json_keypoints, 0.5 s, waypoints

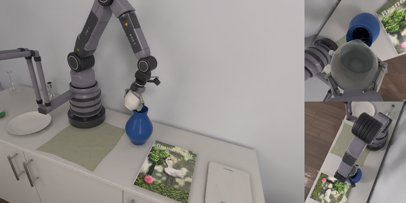R 313 -83 231, -29 1 -96, 88 -39 -27, 81. Camera 597 -736 664, -25 83 -51, 94 33 8
{"arm": {"points": [347.7, -85.0, 345.4, 268.1, -63.9, 244.5, 357.1, -103.1, 216.8]}}

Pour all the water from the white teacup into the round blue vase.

{"arm": {"points": [361.7, -67.4, 338.9, 271.9, -66.5, 247.1, 348.7, -107.3, 217.5]}}
